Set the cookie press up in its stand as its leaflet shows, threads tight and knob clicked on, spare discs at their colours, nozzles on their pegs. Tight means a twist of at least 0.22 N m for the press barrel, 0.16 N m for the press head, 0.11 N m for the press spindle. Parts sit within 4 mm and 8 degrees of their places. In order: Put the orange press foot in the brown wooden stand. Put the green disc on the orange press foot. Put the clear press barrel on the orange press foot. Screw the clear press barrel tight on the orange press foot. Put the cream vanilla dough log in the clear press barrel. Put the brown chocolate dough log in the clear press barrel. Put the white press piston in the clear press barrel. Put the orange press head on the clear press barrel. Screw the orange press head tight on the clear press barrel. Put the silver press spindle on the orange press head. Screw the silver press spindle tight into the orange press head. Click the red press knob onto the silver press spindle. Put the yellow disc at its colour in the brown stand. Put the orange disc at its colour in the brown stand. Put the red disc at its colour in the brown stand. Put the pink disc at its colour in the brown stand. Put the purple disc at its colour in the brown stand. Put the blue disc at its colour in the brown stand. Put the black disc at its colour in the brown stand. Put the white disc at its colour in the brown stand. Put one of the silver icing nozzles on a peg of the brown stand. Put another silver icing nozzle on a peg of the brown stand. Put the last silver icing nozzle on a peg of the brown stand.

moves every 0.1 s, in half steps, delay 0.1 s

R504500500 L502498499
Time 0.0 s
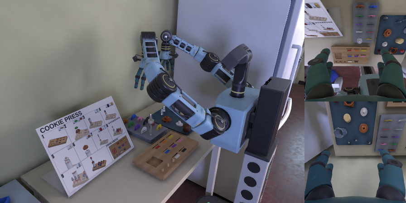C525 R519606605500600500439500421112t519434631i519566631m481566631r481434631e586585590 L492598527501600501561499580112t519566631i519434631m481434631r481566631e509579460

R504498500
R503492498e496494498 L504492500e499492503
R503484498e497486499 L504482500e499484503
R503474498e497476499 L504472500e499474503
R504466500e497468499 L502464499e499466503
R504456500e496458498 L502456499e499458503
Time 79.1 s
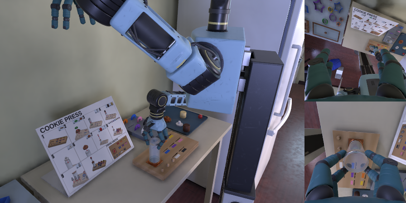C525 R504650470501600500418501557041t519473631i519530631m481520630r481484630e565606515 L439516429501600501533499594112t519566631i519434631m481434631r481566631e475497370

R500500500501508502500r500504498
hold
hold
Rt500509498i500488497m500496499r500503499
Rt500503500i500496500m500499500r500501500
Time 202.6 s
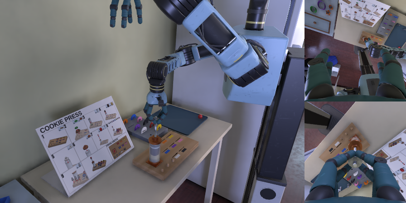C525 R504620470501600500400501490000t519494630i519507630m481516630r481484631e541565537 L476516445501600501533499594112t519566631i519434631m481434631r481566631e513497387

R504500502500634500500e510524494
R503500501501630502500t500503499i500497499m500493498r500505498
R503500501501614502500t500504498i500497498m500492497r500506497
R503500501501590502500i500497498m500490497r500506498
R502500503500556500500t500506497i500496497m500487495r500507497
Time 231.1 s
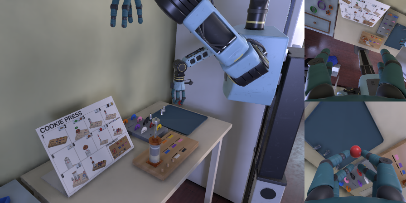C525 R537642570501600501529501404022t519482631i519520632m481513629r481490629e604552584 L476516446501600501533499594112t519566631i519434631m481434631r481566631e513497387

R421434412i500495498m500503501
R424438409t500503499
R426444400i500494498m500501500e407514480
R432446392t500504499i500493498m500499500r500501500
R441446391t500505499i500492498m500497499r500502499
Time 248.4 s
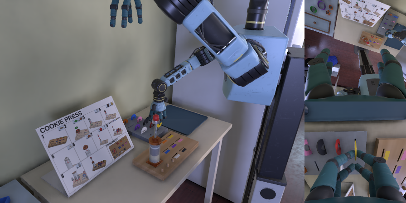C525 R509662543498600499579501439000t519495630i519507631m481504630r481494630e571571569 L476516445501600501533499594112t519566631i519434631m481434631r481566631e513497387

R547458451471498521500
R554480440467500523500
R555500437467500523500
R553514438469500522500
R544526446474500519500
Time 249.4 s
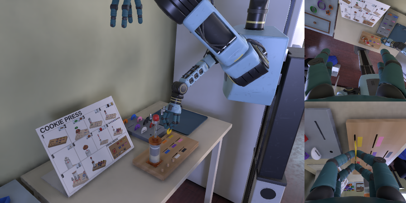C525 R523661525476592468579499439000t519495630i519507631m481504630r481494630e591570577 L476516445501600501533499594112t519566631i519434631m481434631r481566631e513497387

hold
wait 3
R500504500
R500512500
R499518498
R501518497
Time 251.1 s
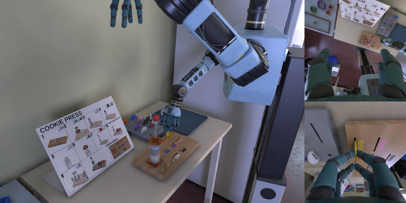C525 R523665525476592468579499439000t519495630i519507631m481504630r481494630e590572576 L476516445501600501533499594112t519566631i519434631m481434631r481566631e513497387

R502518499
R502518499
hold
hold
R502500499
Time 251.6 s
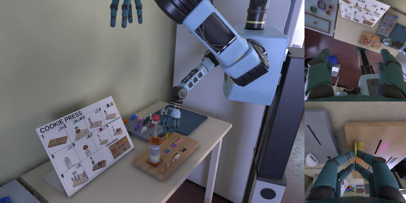C525 R523668525476592468579499439000t519495630i519507631m481504630r481494630e589573575 L476516445501600501533499594112t519566631i519434631m481434631r481566631e513497387

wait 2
Rt500510496i500482491m500485492r500515492
Rt500499500i500499500m500499500r500499500
Rt500498500i500502500m500502500r500498500
Rt500496500i500504500m500504500r500496500
Rt500492500i500509500m500510500r500493500
Rt500490500i500509499m500510500r500493500
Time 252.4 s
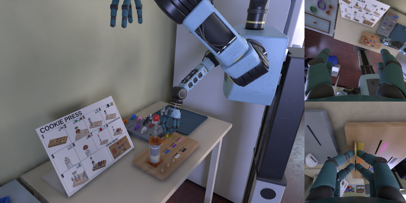C525 R523668525476592468579500439003t519491631i519510631m481507630r481491630e589573575 L476516445501600501533499594112t519566631i519434631m481434631r481566631e513497387

Rt500493501i500506500r500494501
Ri500502500
Rr500498500
Rm500501501
R502486499r500499500
R502464499
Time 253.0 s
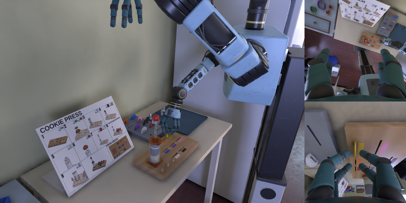C525 R523668525476592468579499439018t519483632i519517631m481516631r481484631e589573575 L476516445501600501533499594112t519566631i519434631m481434631r481566631e513497387

R501442497512498490500
R500432496535498473500
R498434497550500464500
R495446496552500463500
R495464496541500472500e425500474
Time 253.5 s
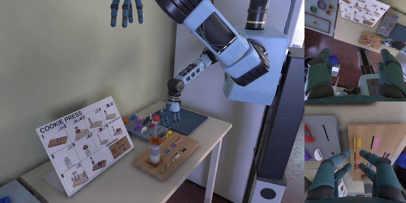C525 R523656525490599486580500439018t519483632i519517631m481517631r481483631e585570576 L476516445500600501533499594112t519566631i519434631m481434631r481566631e513497387

R498480497
hold
hold
hold
hold
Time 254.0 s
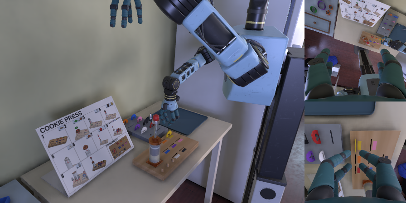C525 R523652525499600500580501440018t519483632i519517631m481517631r481483631e576570573 L476516445501600501533499594112t519566631i519434631m481434631r481566631e513497387

hold
hold
R499502498
hold
hold
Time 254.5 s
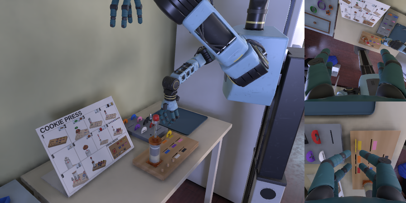C525 R523653525499600500580501440018t519483632i519517631m481517631r481483631e576570573 L476516445501600501533499594112t519566631i519434631m481434631r481566631e513497387

hold
B500499501
B504493510
B510482526
B517470542
R501502509499500498500 B522460555
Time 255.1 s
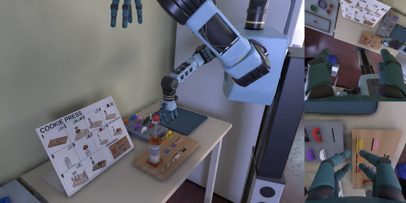C525 R520652525499600501582501442018t519483632i519517631m481517631r481483631e571570575 L476516443500600501530499596112t519566631i519434631m481434631r481566631e514497388

B526455562
B526455563
B524459558
B519467547
B512478531
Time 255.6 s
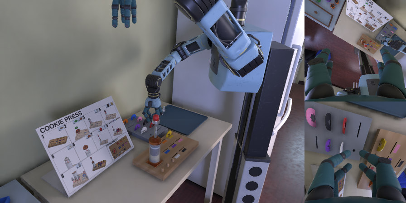C525 R499653534500600500592500462018t519483632i519517631m481517631r481483631e539570592 L474516445500600500508500600112t519566631i519434631m481434631r481566631e524497396

B505491513
hold
hold
R502500499
hold
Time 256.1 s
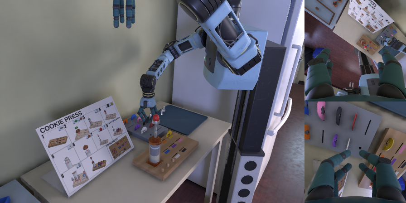C525 R495653533500600500594500467018t519483632i519517631m481517631r481483631e530570594 L475516442500600501502499600112t519566631i519434631m481434631r481566631e527497398

hold
hold
hold
hold
R500480500t500502499i500499500m500498499r500501500
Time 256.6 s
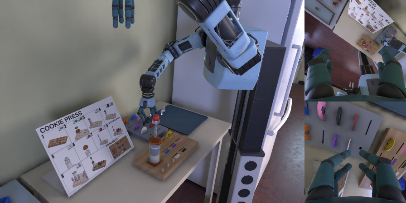C525 R494653533500600500594500467018t519483632i519517631m481517631r481483631e530570594 L474516443500600501502499600112t519566631i519434631m481434631r481566631e527497398

R492466505498502501500t500505498i500494498m500493498r500506498
R471460518497506502500t500501500i500499500m500499500r500501500
R453468534495510503500t500503499i500495498m500495498r500504498 L501500502
R435480548492516505500t500499501i500501501m500502501r500499501
R423492558489520509500
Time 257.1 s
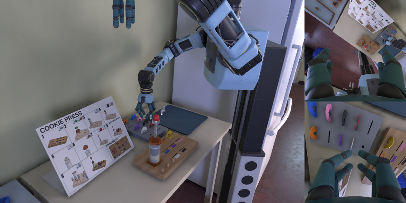C525 R490647536499600499593500464013t519485631i519514630m481513631r481486630e531567596 L474516443500600501502499600112t519566631i519434631m481434631r481566631e527497398

R413502561488524510500
R409510562485526510500
R410516564485526510500
R418524561486524508500
R428530555488520507500
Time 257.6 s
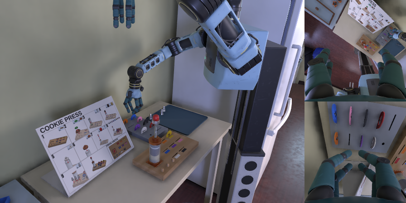C525 R471648548493599489586501448014t519485631i519515631m481515631r481485631e531566598 L474516443500600501502499600112t519566631i519434631m481434631r481566631e527497398

R439532543493516507500
R460536530496510505500
R476534518
R491526508499502503500
R498514504
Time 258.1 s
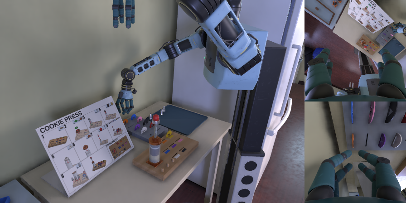C525 R458655557488598484580500439014t519485631i519515631m481515631r481485631e529570593 L474516443500600501502499600112t519566631i519434631m481434631r481566631e527497398

hold
hold
R502498499
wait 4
R504496500
hold
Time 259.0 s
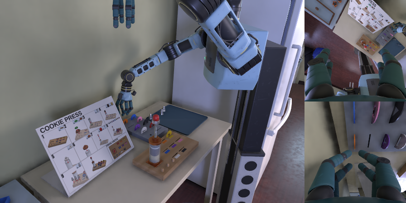C525 R457657558487598484579500439014t519485631i519515631m481515631r481485631e529571593 L474516443500600501502499600112t519566631i519434631m481434631r481566631e527497398

hold
hold
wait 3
R500518500
R498538501
R498550501
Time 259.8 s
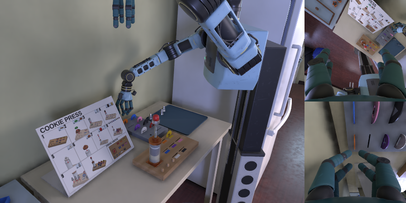C525 R458658558487598484579500439014t519485631i519515631m481515631r481485631e529571593 L474516443500600501502499600112t519566631i519434631m481434631r481566631e527497398

R499550503
R500544504
R502538503
R504526502
R503512501
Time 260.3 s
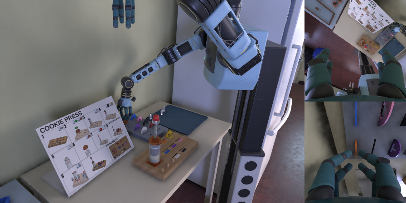C525 R457668559488598484579500439014t519485631i519515631m481515631r481485631e527576587 L474516443500600501502499600112t519566631i519434631m481434631r481566631e527497398

hold
R502500499
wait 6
R503496498
R504494495
R504494495
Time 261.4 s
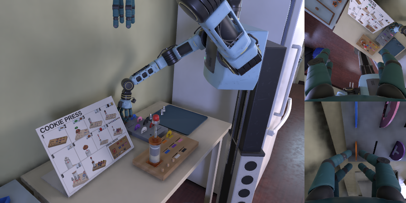C525 R457670559487598484579500439014t519485631i519515631m481515631r481485631e527577586 L474516443500600501502499600112t519566631i519434631m481434631r481566631e527497398

hold
R503496498500498500500
hold
hold
hold
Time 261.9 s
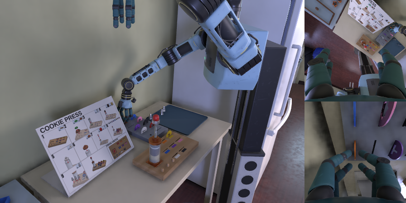C525 R457670558487598484580500440014t519485631i519515631m481515631r481485631e527576586 L474516443500600501502499600112t519566631i519434631m481434631r481566631e527497398

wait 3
Rt500506500i500495500m500495500r500505500
hold
Rt500506500i500494500m500494500r500505500
Rt500506500i500494500m500494500r500505500
Rt500506500i500494500m500494500r500505500
Rt500502500i500497500m500495500r500505500
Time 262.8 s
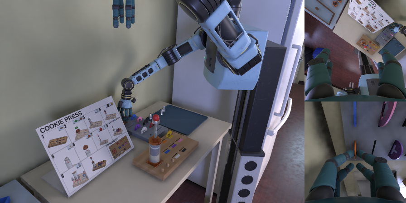C525 R457670558487598484580500440002t519492631i519509631m481509631r481490631e527576586 L474516443500600501502499600112t519566631i519434631m481434631r481566631e527497398

Rt500505497i500492496m500494497r500506497
R502500499t500512493i500480489m500483490r500517491
Rt500520488i500470480m500472481r500527482
Rt500521487i500468478m500471479r500529480
hold
